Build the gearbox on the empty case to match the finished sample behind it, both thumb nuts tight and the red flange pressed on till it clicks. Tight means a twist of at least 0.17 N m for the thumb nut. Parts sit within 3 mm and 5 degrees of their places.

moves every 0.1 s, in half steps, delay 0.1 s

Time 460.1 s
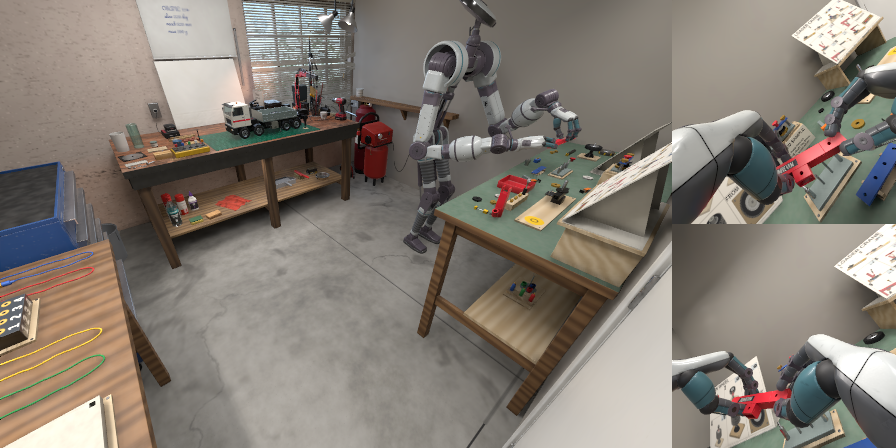C534 R789619622595519523528467410017t521538653i530573654m505578655e638652693 L816614632524593473473534590015t521460653i531425655m506424654e798636765

Rt500497499i500504500m500503499
Rm500503500
Rt500497500
hold
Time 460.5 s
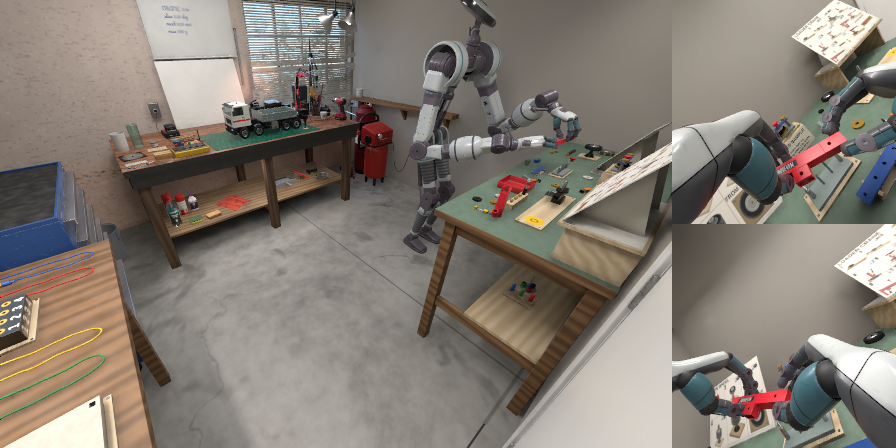C534 R789619622595519523528467410024t521535653i530578654m506581654e639652693 L816614633524593472473534590015t521461653i531425655m506424654e798636766

Rt501500500
Rt500501500
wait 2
R500502498
R502506498t500501500
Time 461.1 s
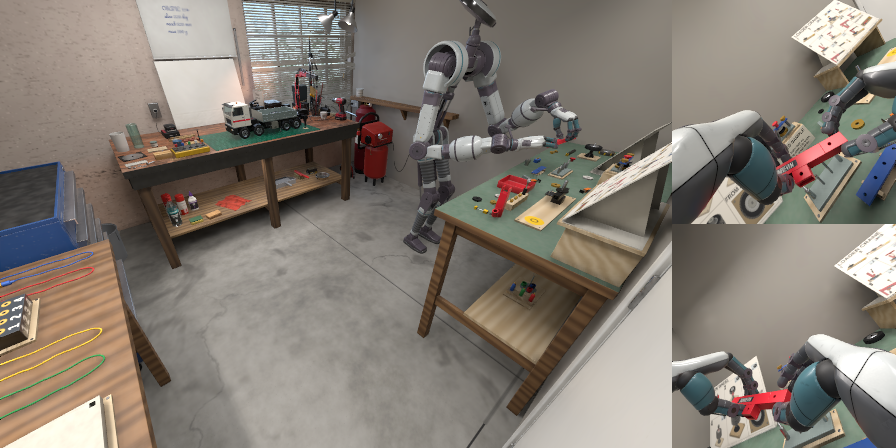C534 R789619622595519523528468410025t521534653i530578654m506581654e639652693 L816614633524593472473534590015t521461653i531425654m506424654e798636766

hold
Lt504467487
Rt500501500
Rt500499501i500499501m500497500
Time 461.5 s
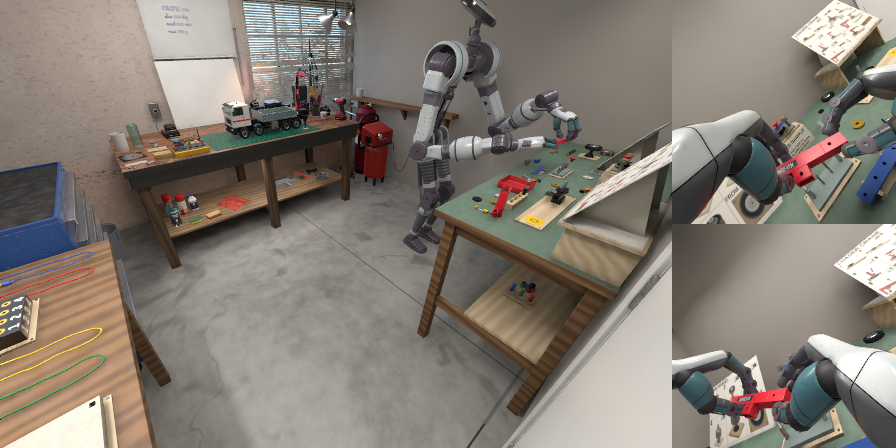C534 R789620622595519523528468410025t521534653i530578654m506581654e638652693 L816614632524593472473534590015t521461653i531425654m506424654e798636766

Ri500498501m500495500
Rt500499500i500496500m500495500
Ri500495500m500495500
Rt500503500i500499500m501500500
Rt501513498i499494498m500498499
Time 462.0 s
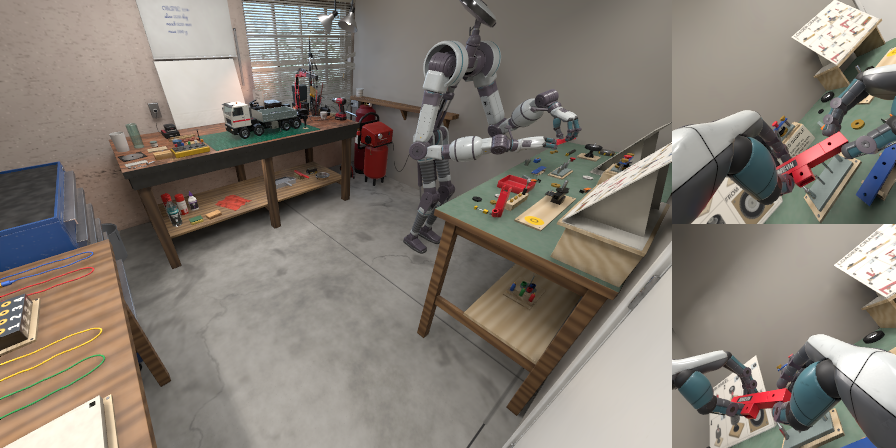C534 R789620622595519523528468410022t521533653i530575655m506576655e638652693 L816614633524593472473534590015t521461653i531425654m506424654e798636766

Rt502526493i499486495m500494497
Rt504535486i499478490m500489495
Ri500477490
Rt504534487i500475490m501488495
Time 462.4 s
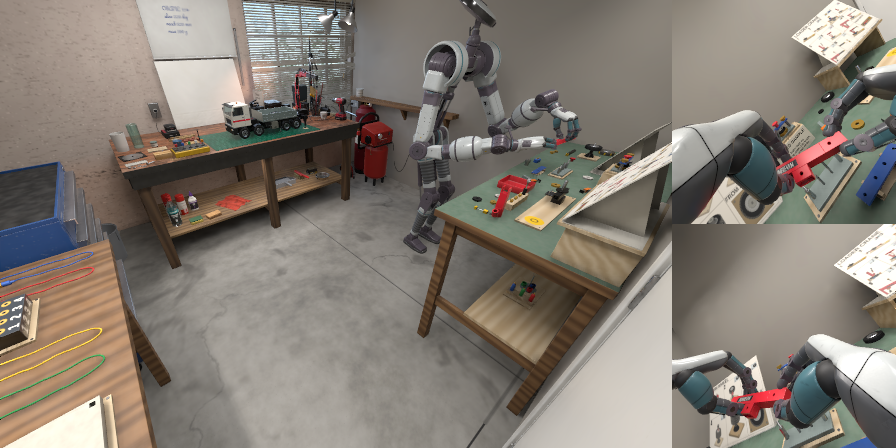C534 R789620622595519523528468410016t521538653i529574654m506575654e638652693 L816614632524593472473534590015t521461653i531425654m506424654e798636766

Ri499476490
hold
hold
Lt502482495i498512496m500506498
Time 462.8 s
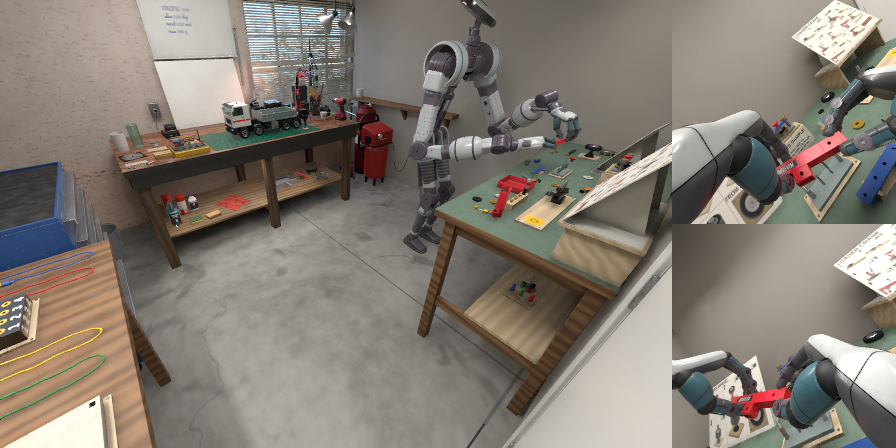C534 R789620622595519523528468410015t521538653i530574654m506574654e639652693 L816614633524593472473534590016t521461653i531425654m506424654e798636766

Lt500501500i500501500m500501500
Li500499500m500499500
Li501499500
Lt500499500m500499500
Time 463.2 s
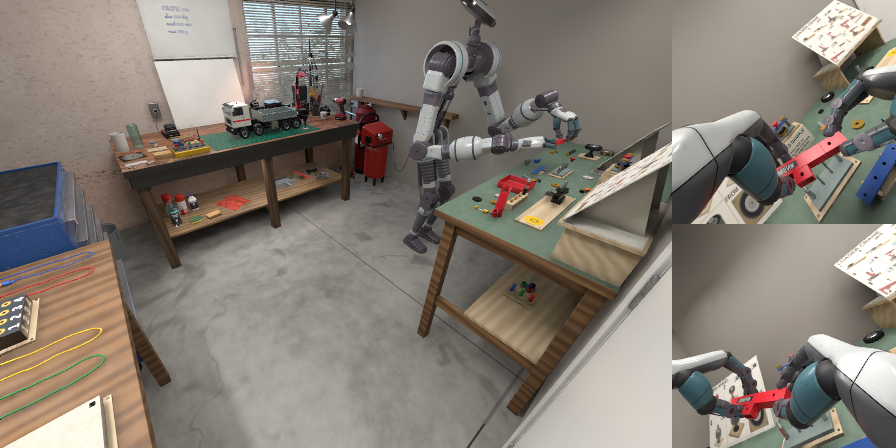C534 R789620622595519523528468410016t521538653i530574654m506574654e638652693 L816614633524593472473534590020t521464653i531424655m506424655e798636766

Lt500500499i500499500m500499500
Lt500503500i500495500m500495500
Lt500505500i499493500m500494500
Lt500505500i499495500
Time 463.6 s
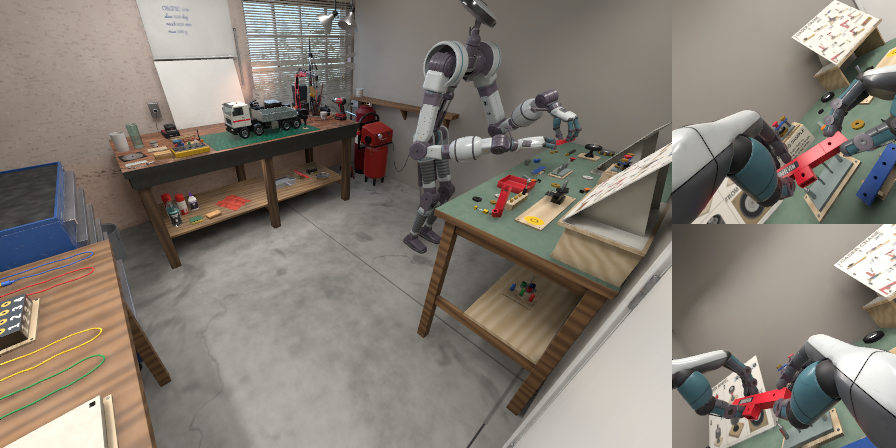C534 R789620622595519523528468410015t521538653i530574654m506574654e638652693 L816614633524593472473534590025t521466653i531420655m506420655e798636766

Lt500502500
Lt500499500
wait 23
L496484504t500501500i500499500m500499500
L491468509m500498500
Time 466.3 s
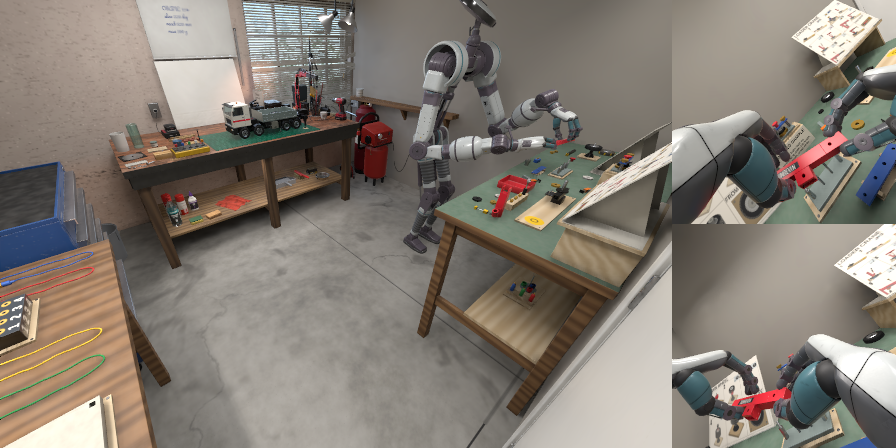C534 R789620622595519523528467410015t521538653i530574654m506574654e638652693 L816614633524593472473534590030t521467653i530417655m506417655e798636766

L491458513
L495460514t500501500i499499500
L509464519500498500500
L527468524498498498500i500499500
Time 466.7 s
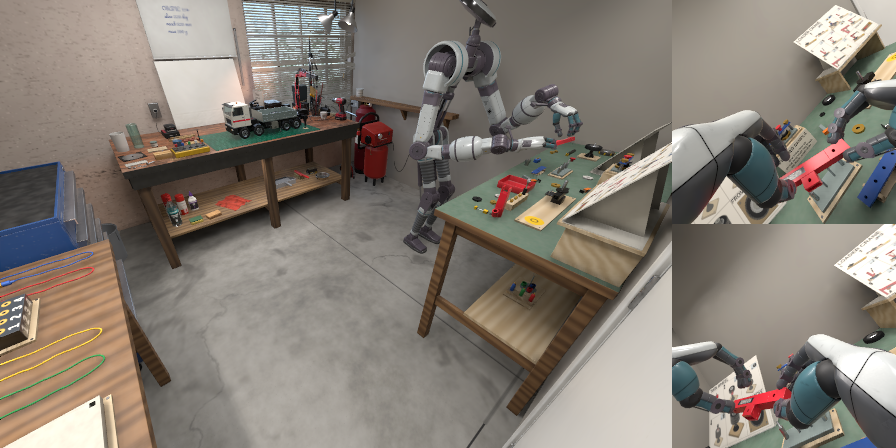C534 R789620622595519523528467410015t521538653i530574654m506574654e638652693 L814607635524593472474534590033t521468653i530416655m506415655e800635764

L548476531496496498500
L564482538494496496500
L574486541494496496500
L576486541494496496500
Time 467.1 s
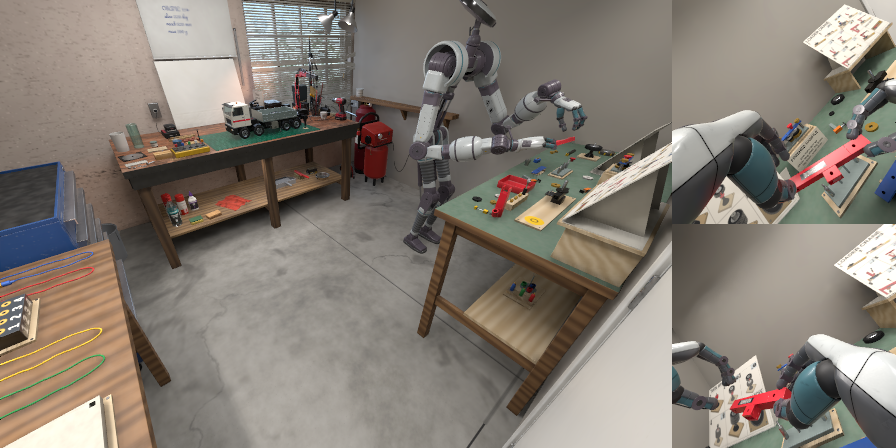C534 R789620622595519523528468410015t521538653i530574654m506574654e638652693 L823601641526592470472537589033t521469653i530415655m506415655e804632769

L572486538494496496500
L568488536494496496500
L560488532494496496500
L547492525
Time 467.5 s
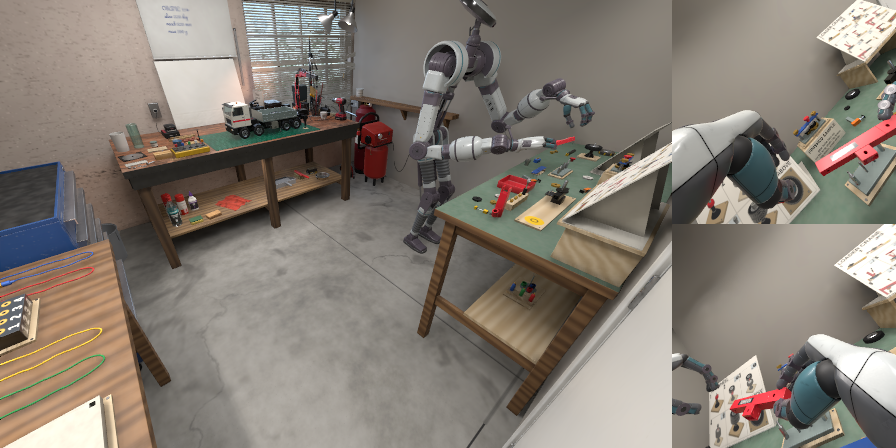C534 R789620622595519523528467410015t521538653i530574654m506574654e638652693 L838598648530590467471541586033t521469653i530415655m506415655e808629780

L525494514498498498500
L508498504
hold
hold
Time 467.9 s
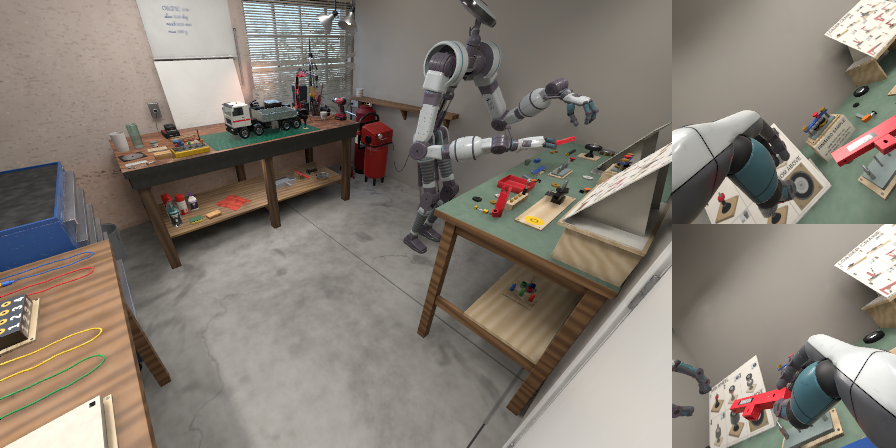C534 R789620622595519523528467410015t521538653i530574654m506574654e638652693 L844597652531589466471543585033t521469653i530415655m506415655e809627784

hold
B500499499
B499497498
B499494497
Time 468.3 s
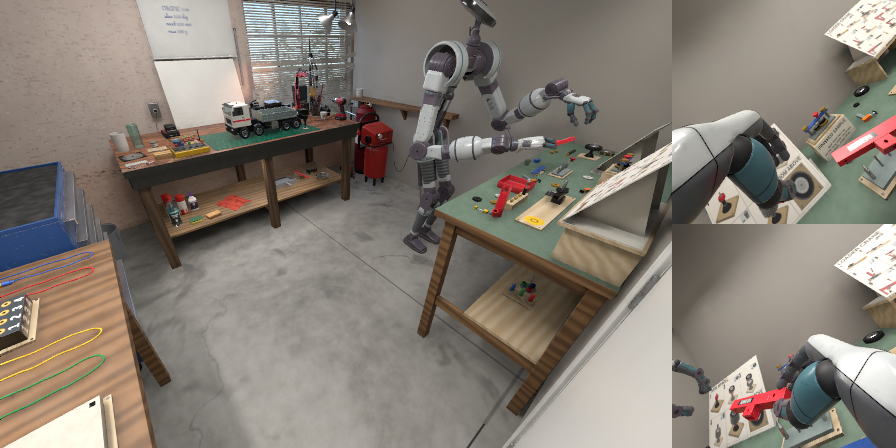C534 R789620622595519523528467410015t521538653i530574654m506574654e638652693 L844597652532589466471543585033t521469653i530415655m506415655e809627784

B499491496
B498488494
B497486493
B497483492
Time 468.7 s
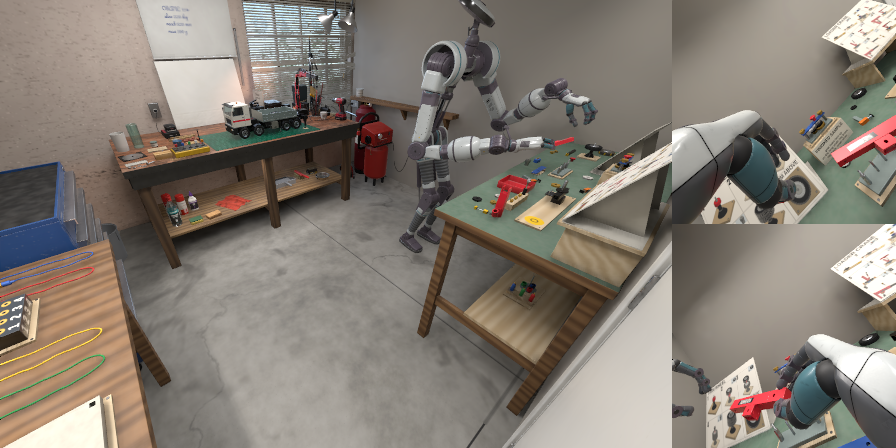C534 R785620619596519522527467409015t521538653i530574654m506574654e635652692 L840597648531589466472543586033t521469653i530415655m506415655e806627781

R498498500 B497481490
B497479489
B496477488
Rt505535486 B495474487
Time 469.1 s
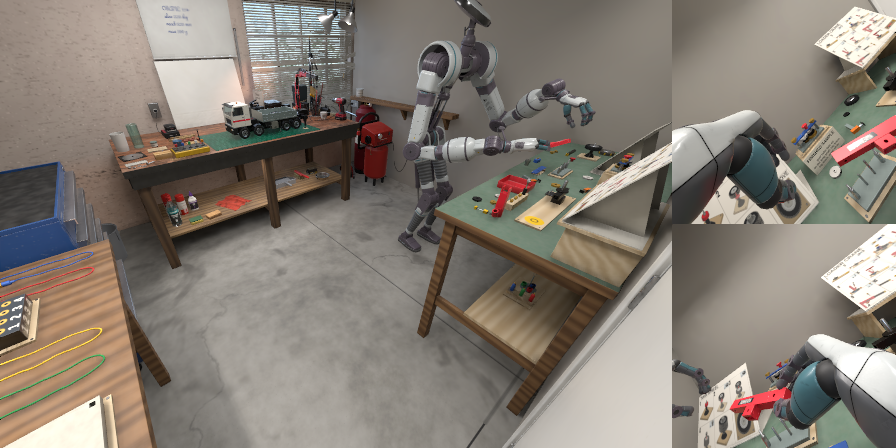C534 R775620613596519519525467409015t521538653i530574654m506574654e627652690 L831597641530589465474543586033t521469653i530415655m506415655e801627775

B495472486
B495470485
B494469484
B494467482
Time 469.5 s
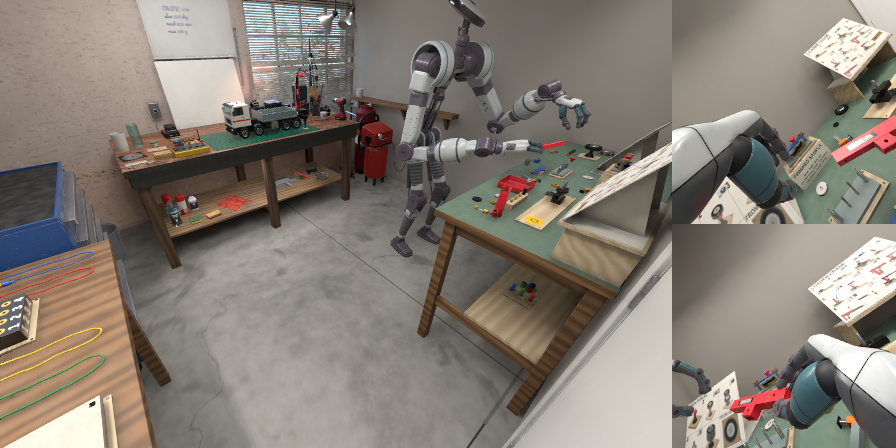C534 R759620605597519516521467408015t521538653i530574654m506574654e615652687 L816597630529589464477543587033t521469653i530415655m506415655e792627765

B494465482
B494464481
B493462481
B493461480
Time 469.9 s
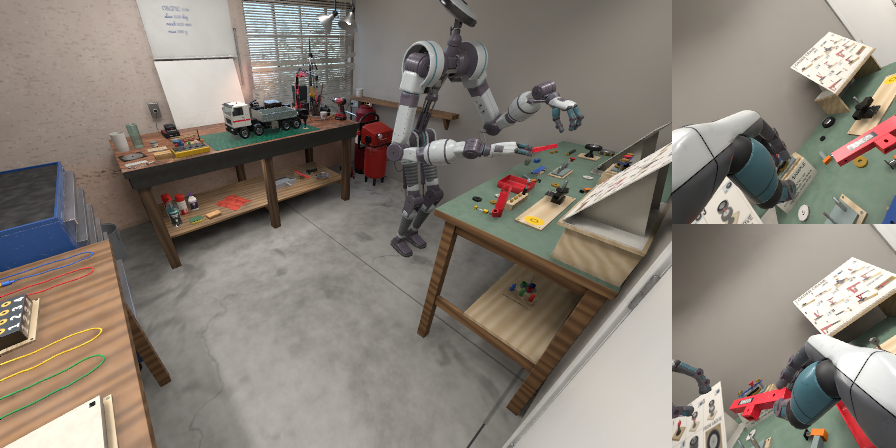C534 R740620595598519511517467407015t521538653i530574654m506574654e599652684 L798597617527589462482543588033t521469653i530415655m506415655e780627753

B493460480
B492460479
B492459478
B492458478
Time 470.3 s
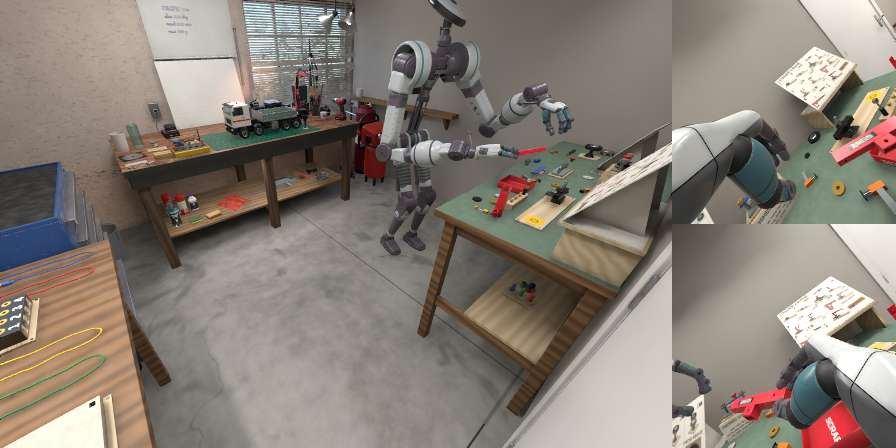C534 R716620585598519505511468406015t521538653i530574654m506574654e581652682 L776597604525589461487543589033t521469653i530415655m506415655e766627741

B492457478
B492457478
B492457478
B493458478
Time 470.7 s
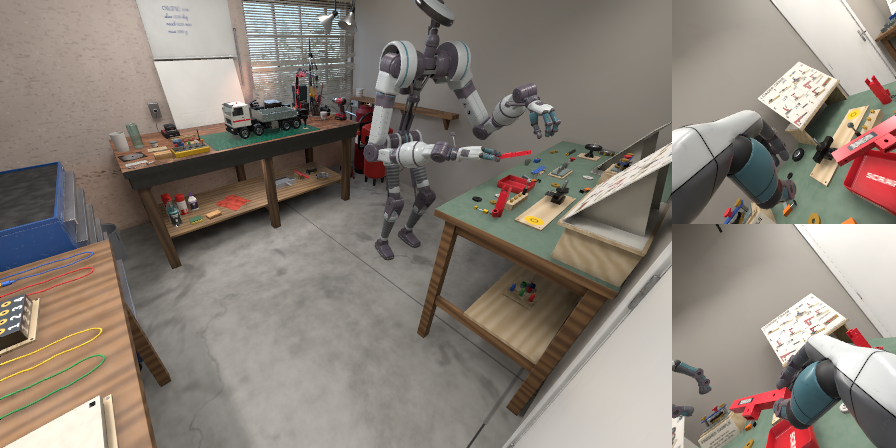C534 R691620576598519499505468406015t521538653i530574654m506574654e562652682 L751597591522589459493543590033t521469653i530415655m506415655e750627728

B493458479
B492458479
B492459479
B492460479
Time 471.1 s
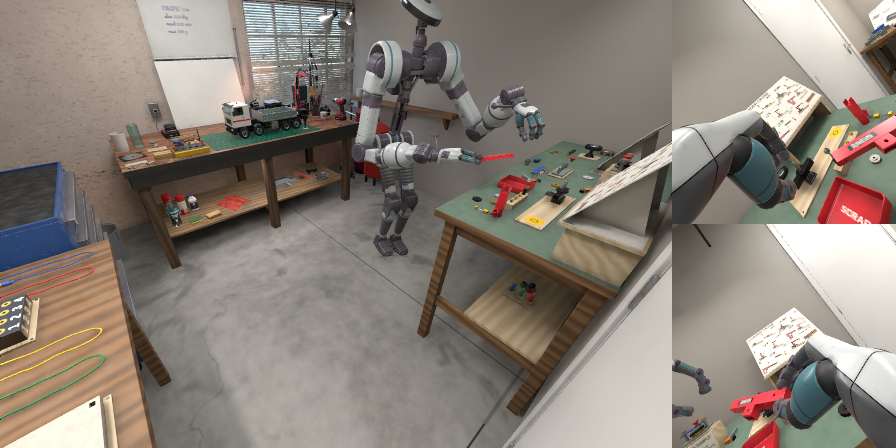C534 R665620568598519493499468405015t521538653i530574654m506574654e543652682 L726597580520589458498543590033t521469653i530415655m506415655e734627717

B493460479
B493461480
B494463481
B494464482
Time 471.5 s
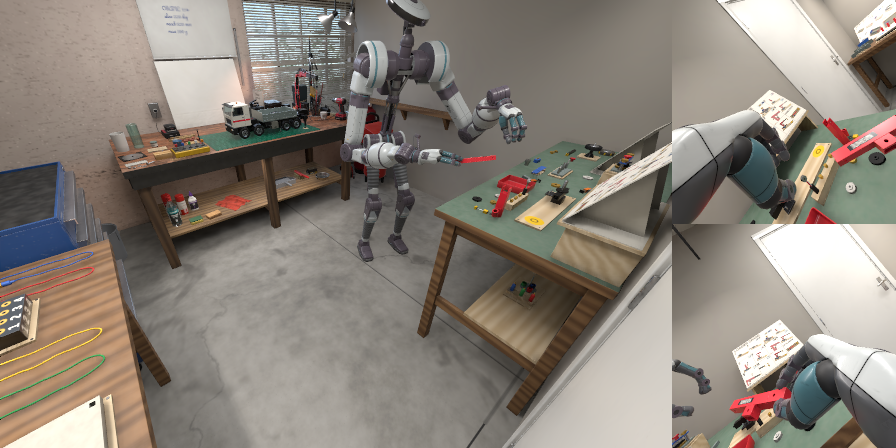C534 R637620562597519486493468406015t521538653i530574654m506574654e521652683 L699597569517589457504543590033t521469653i530415655m506415655e713627705

B494465482
B494467483
B494469484
B495471485
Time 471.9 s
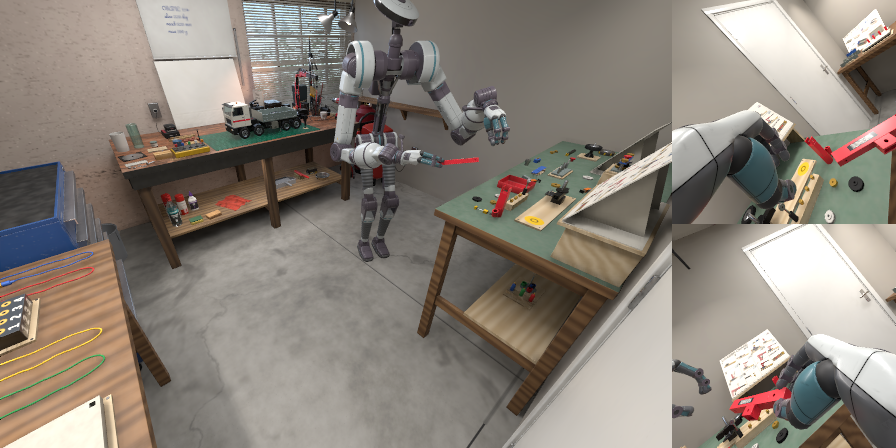C534 R618620559597519482489468406015t521538653i530574654m506574654e509652685 L680597563515589456508543590033t521469653i530415655m506415655e702627699

B495473486
B496475487
B496477488
B496479489
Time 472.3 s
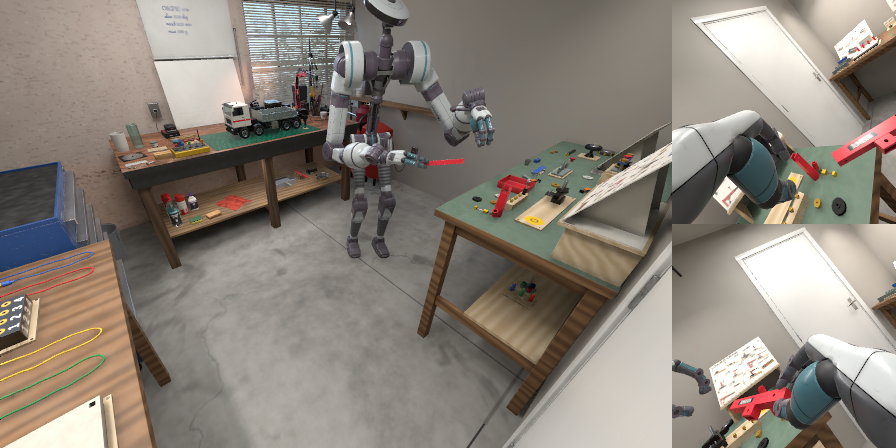C534 R600620557596519478485468407015t521538653i530574654m506574654e497652687 L663597559513589455512543589033t521469653i530415655m506415655e691627693

B496482491
B497484492
B498487493
B499489494
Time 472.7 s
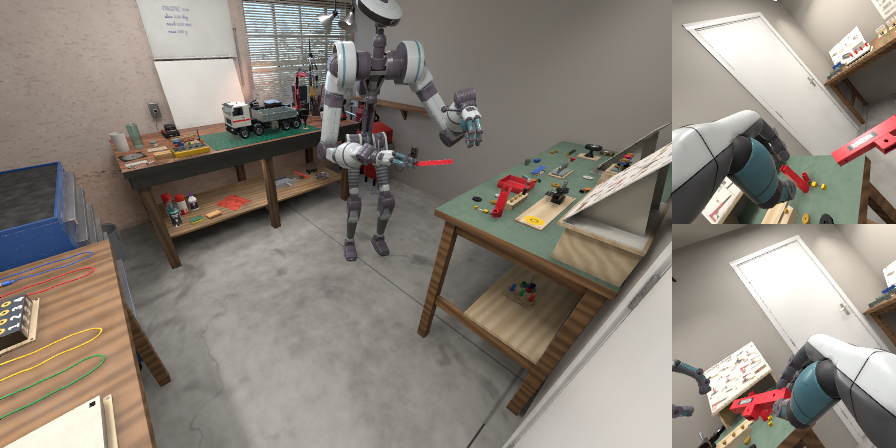C534 R587620556595519475482467407015t521538653i530574654m506574654e487652689 L649597556512589455514543589033t521469653i530415655m506415655e681627689

B499492496
B499495498
hold
B501498498
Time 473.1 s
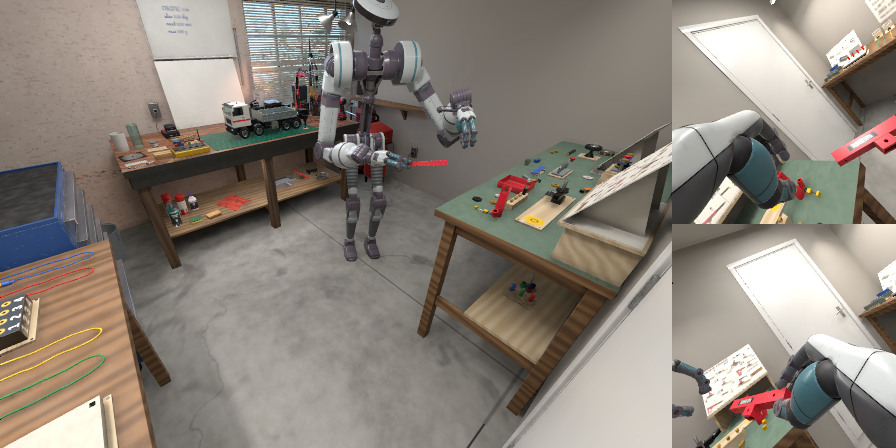C534 R582620555595519474481468407015t521538653i530574654m506574654e485652690 L645597555511589455515543589033t521469653i530415655m506415655e678627688

B503496496
B506493493
B510490489
B513486485
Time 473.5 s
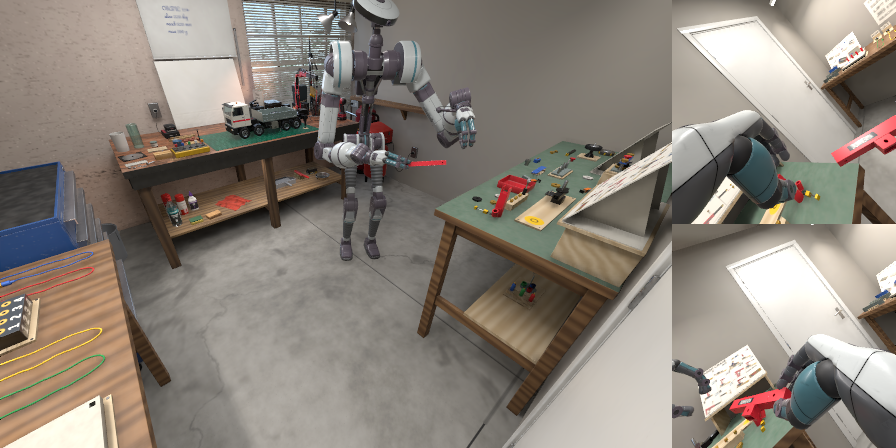C534 R580620554594519473480467408015t521538653i530574654m506574654e484652689 L643597553511588455516543589033t521469653i530415655m506415655e677627685

B516482481
B519479478
B522477475
B525474472
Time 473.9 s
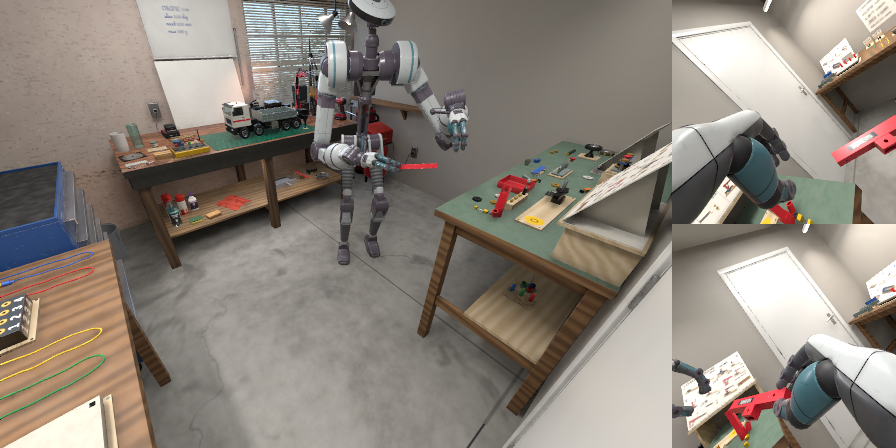C534 R564620544593519468475467409015t521538653i530574654m506574654e474652684 L626597539508588454521543588033t521469653i530415655m506415655e667627667

B527471469
B529468467
B531465464
B533463462
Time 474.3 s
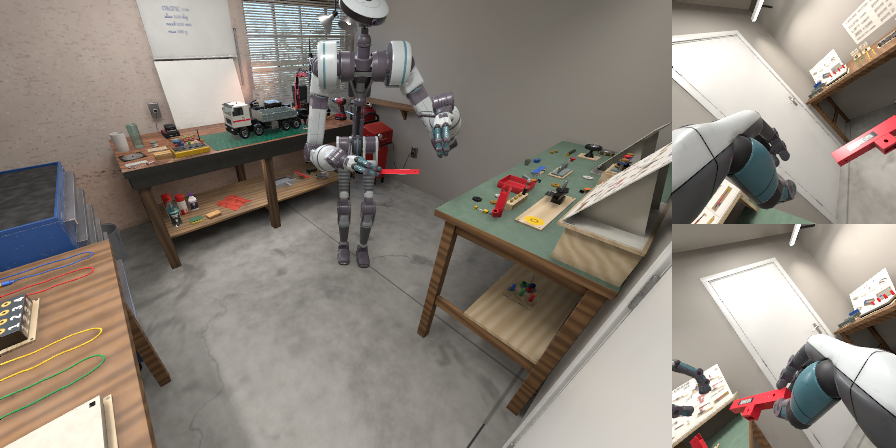C534 R543620533590519461468467411015t521538653i530574654m506574654e465652680 L604597523505589454528543586033t521469653i530415655m506415655e657627650

B534461460
B536460458
B537459456
R500500500500500498500 B538458456
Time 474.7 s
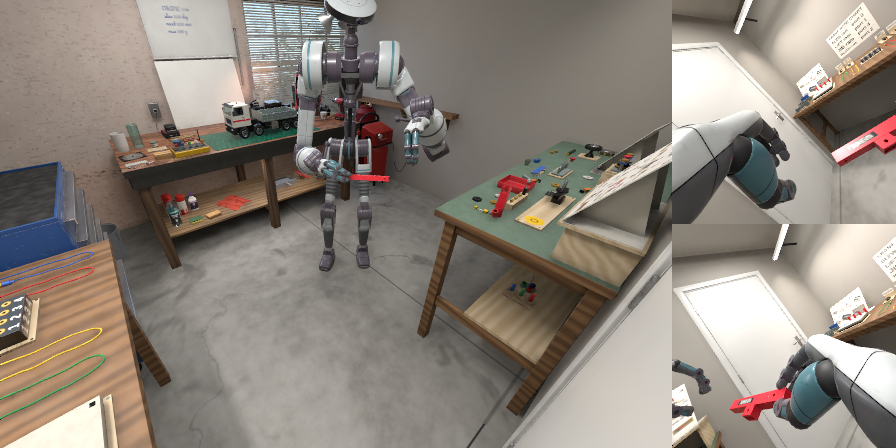C534 R509620519585519451458467415015t521538653i530574654m506574654e449652674 L569597503499589454538543582033t521469653i530415655m506415655e636627623

B538457455
B538457455
R498498502 B538457454
B539457455
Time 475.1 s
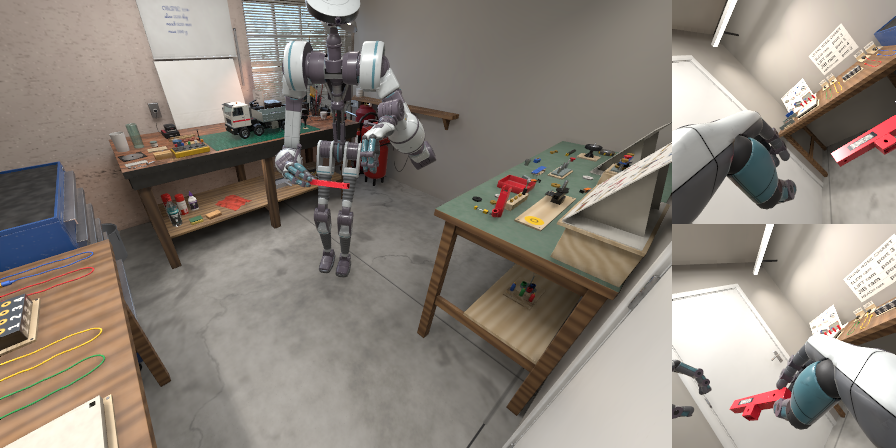C534 R470620508578519440448468421015t521538653i530574654m506574654e431652670 L528597484493589454548543577033t521469653i530415655m506415655e609627595

B538457456
B537458457
B536459457
B535461459
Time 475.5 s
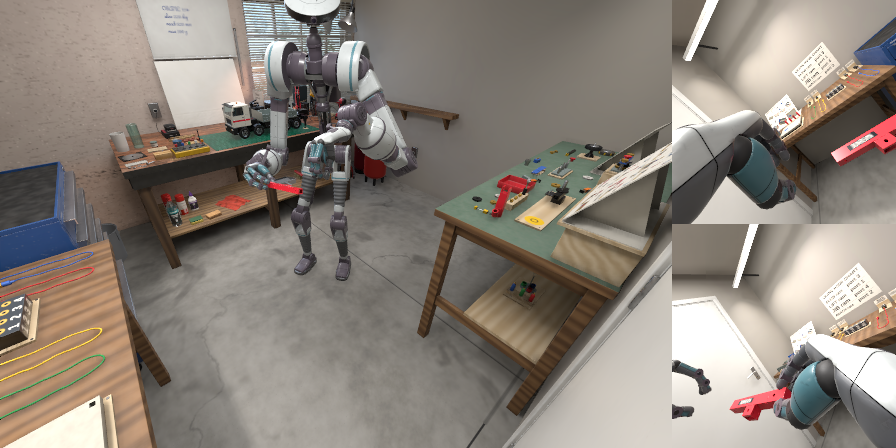C534 R430620503570519431438468428015t521538653i530574654m506574654e411652668 L484597472488589455557543570033t521469653i530415655m506415655e579627571

Rt506534487 B534463461
B532465463
B530467465
B528469468
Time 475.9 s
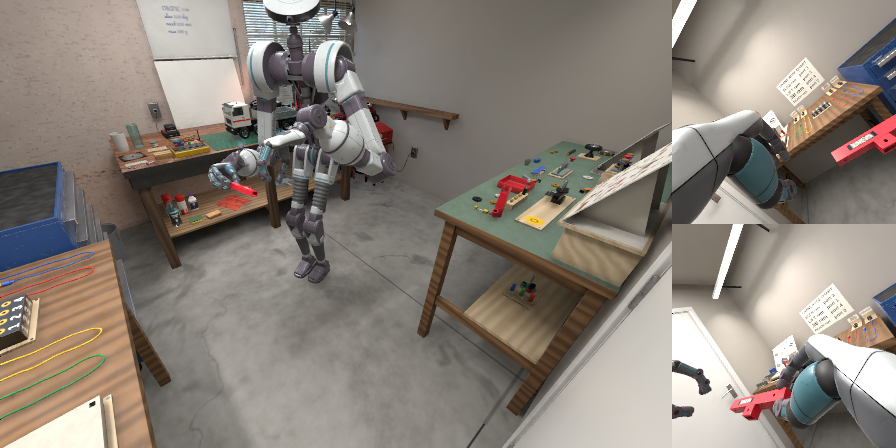C534 R390620502561519423429468437015t521538653i530574654m506574654e391652669 L440597465482589457565543562033t521469653i530415655m506415655e543627550

B526472470
B523475473
B520478477
B517481481
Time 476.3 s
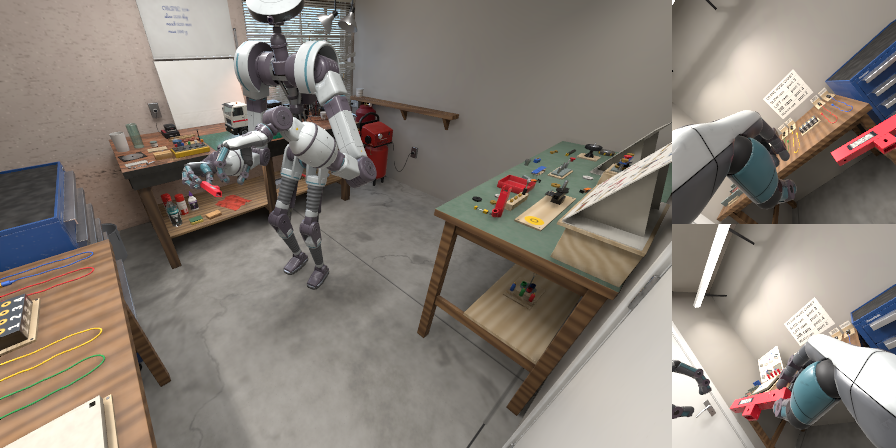C534 R367620505555519418425468442015t521538653i530574654m506574654e382652671 L414597463479589459570543557033t521469653i530415655m506415655e526627542

B514485484
B511488487
B508492490
B505495494
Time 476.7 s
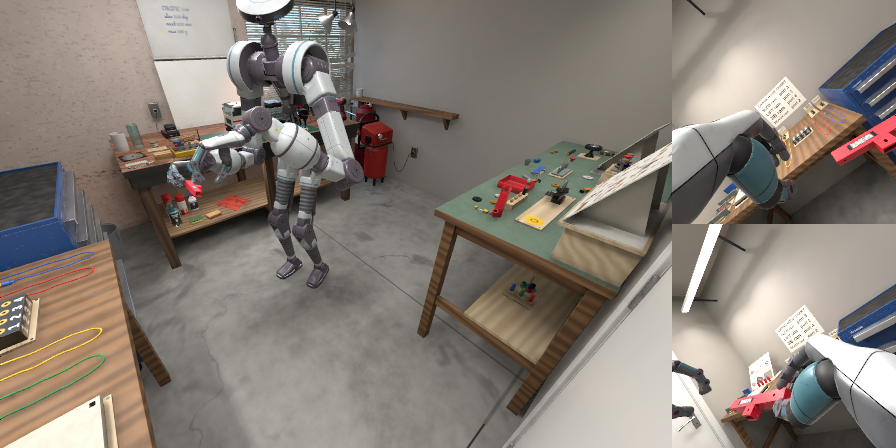C534 R351620507551519416422468446015t521538653i530574654m506574654e374652672 L396597464477589460573543554033t521469653i530415655m506415655e513627537

hold
hold
hold
hold
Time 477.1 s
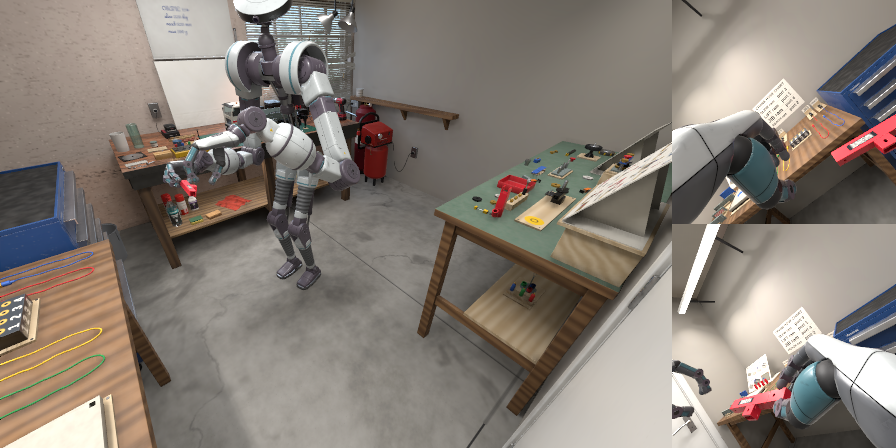C534 R349620508550519415422468447015t521538653i530574654m506574654e373652672 L393597464477589460573543553033t521469653i530415655m506415655e510627535

hold
hold
hold
hold
